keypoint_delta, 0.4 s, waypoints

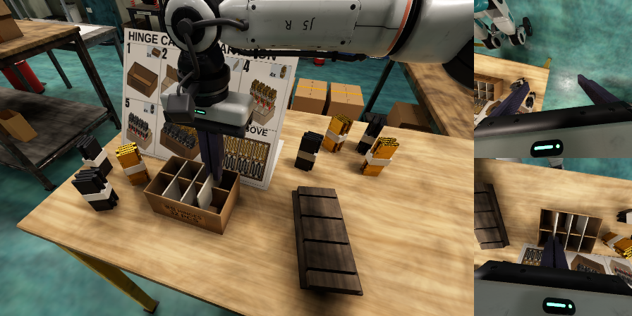R -44 320 282, 0 100 0, -95 0 33, 2. L -477 158 200, 0 100 0, -100 0 -5, 128. Base. Head -3 45. Camera 414, 0 71 71, 100 0 0

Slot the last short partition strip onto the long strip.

R500511500496501501504501498 B500500500 E501500
